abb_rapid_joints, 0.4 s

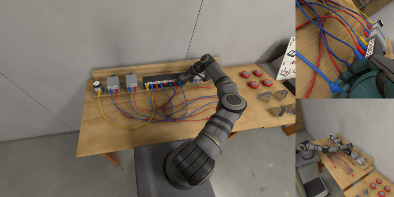R joints 60 86 79 57 -42 79 -101, 541 -155 907, 13 0 -99, 3 100 0, 8, tips 14 29 104, 21 49 106, 6 49 105. Torso joints 593. Base. Head -9 55. Camera 10 147 1554, 57 -9 -82, -15 -99 0
MoveAbsJ [59.6,85.7,78.5,57.0,-42.0,79.5,-100.5], vmax, fine, tool0;
g_MoveTo 8.0;
Set_thumb [13.8,28.7,104.3];
Set_index [21.3,49.1,105.7];
Set_middle [5.6,49.4,105.3];
Set_torso [592.5];
Set_base [0.0,0.0,0.0];
Set_head [-8.6,54.9];

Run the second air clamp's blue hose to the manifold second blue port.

MoveAbsJ [57.9,86.0,78.5,54.3,-41.9,79.9,-101.1], vmax, fine, tool0;
g_MoveTo 0.0;
Set_thumb [16.4,50.1,95.5];
Set_index [18.3,37.8,101.4];
Set_middle [4.6,38.3,100.1];
